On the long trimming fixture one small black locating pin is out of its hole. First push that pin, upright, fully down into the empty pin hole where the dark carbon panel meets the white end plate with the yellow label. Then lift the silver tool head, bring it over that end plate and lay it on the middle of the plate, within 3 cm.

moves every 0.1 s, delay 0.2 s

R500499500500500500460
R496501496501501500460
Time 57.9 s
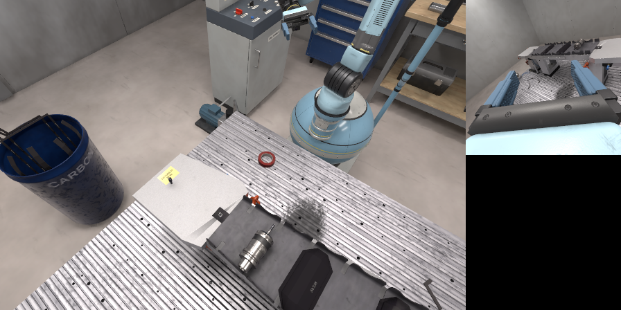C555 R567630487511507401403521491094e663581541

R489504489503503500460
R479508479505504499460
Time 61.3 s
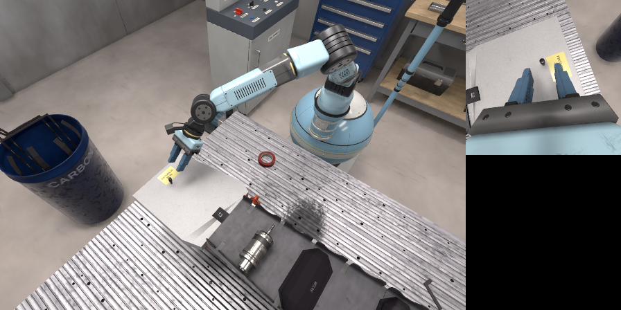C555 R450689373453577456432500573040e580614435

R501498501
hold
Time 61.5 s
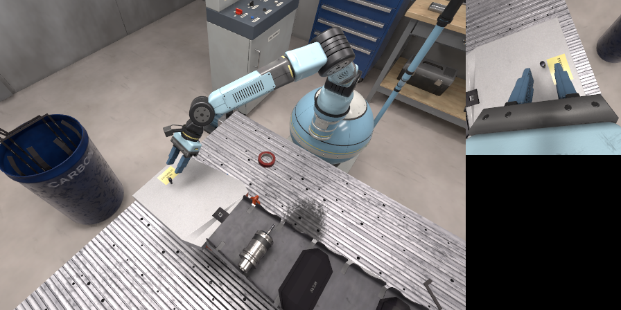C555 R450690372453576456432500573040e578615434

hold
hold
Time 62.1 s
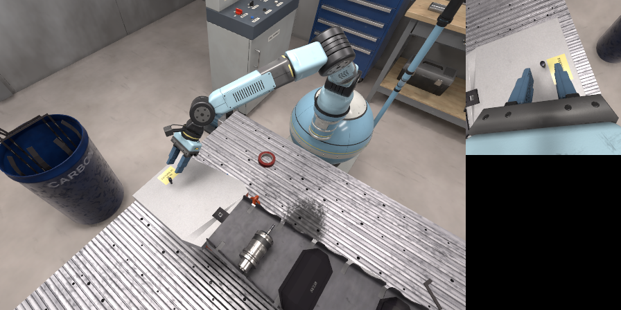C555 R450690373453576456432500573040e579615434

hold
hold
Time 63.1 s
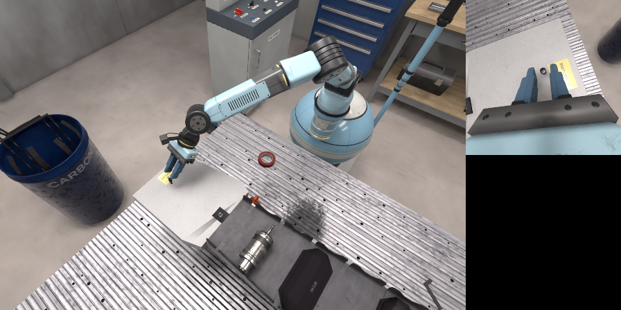C555 R446696368453576456432500573026e575621432

R497504496
hold
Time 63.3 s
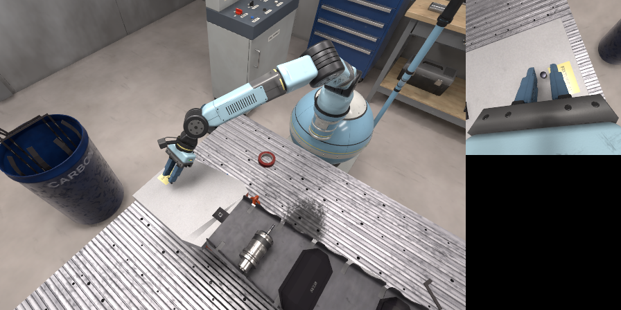C555 R444699367453576456432500573026e573623430

R501498501500500501500
hold
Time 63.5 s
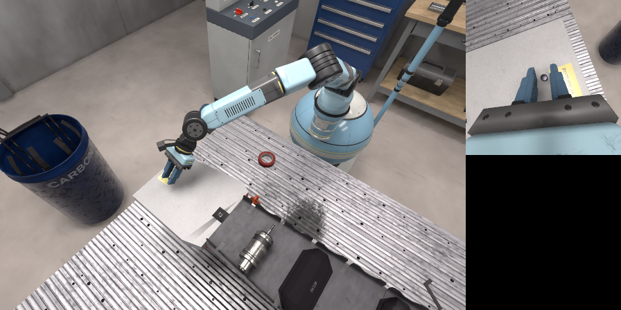C555 R444700366453576456432500573026e572625430

hold
R500498501500500500474
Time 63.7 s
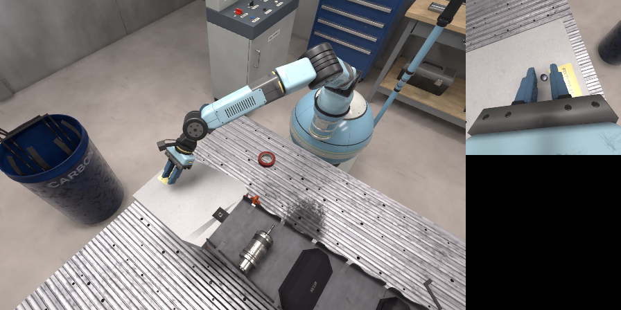C555 R444700366452576456432500573026e572625430

hold
hold
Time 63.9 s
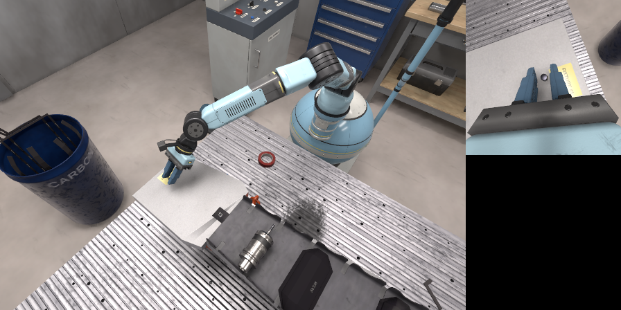C555 R444700366452576456432500573026e572625430

hold
hold
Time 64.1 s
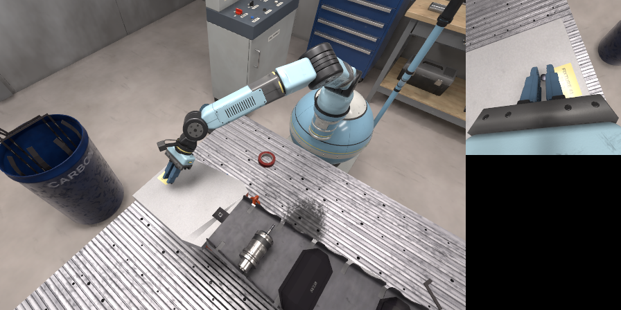C555 R444700366452576456432500573012e572625430

hold
hold
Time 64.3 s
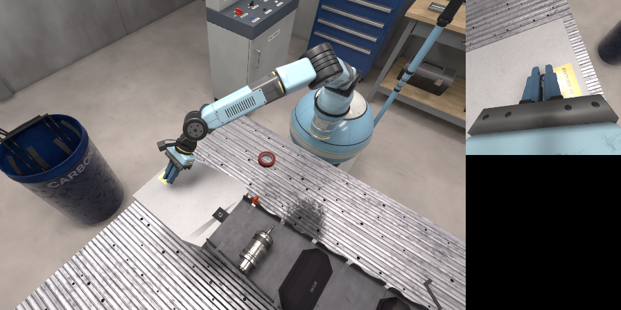C555 R444700366452576456432500573011e572625430

hold
R503489499
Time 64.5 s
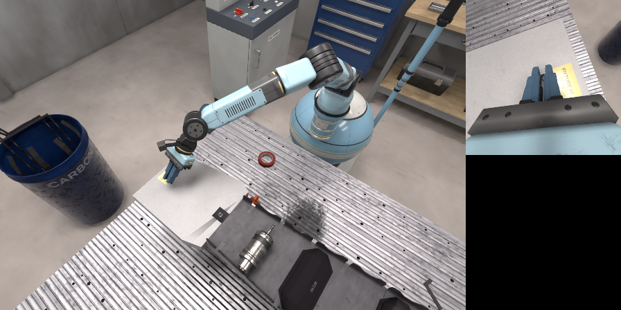C555 R444700366452576456432500573010e572625430

R507482496
R517484489
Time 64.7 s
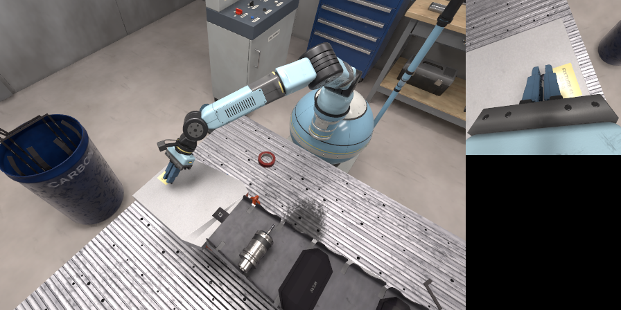C555 R444700366453576456432500573010e572625430

R527493482
R535496478
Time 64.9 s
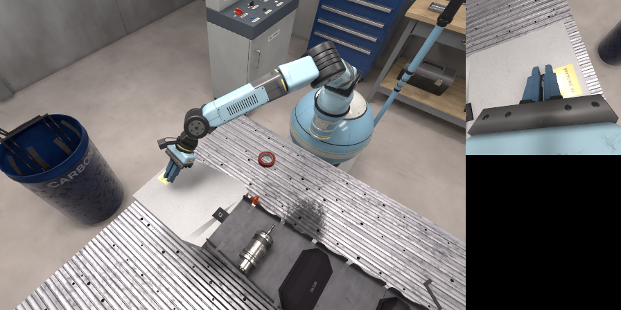C555 R445696365452576456432500573010e573624430

R538497477
R538499476
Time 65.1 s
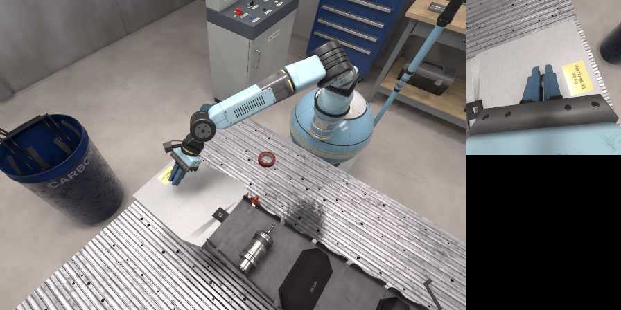C555 R452695360452576456432500573010e577622428

R538499476e530496487
R538498476
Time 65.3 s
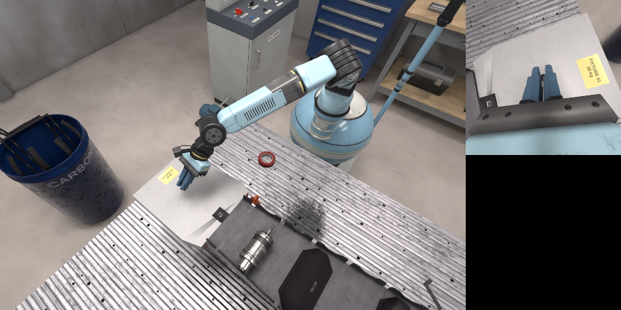C555 R460695355452576456432500573010e583620426

R539498475
R538498476
